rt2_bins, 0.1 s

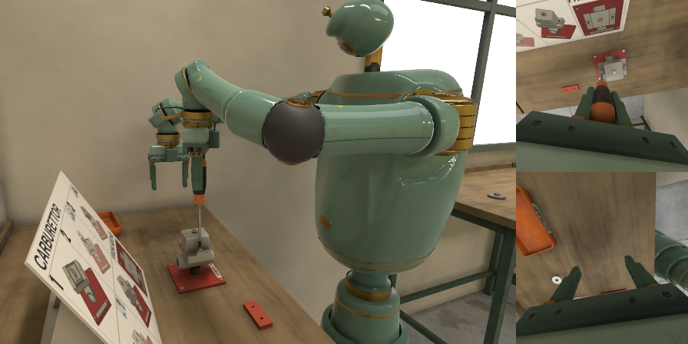R 533 -261 157, 0 0 -100, -98 -18 0, 80. L 477 40 242, 0 0 -100, -24 -97 0, 29. Base. Camera 549 777 444, -26 -94 -23, -97 26 3

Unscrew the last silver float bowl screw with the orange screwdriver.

0 128 128 128 128 128 128 70 128 128 128 128 128 85 255 128 128 128
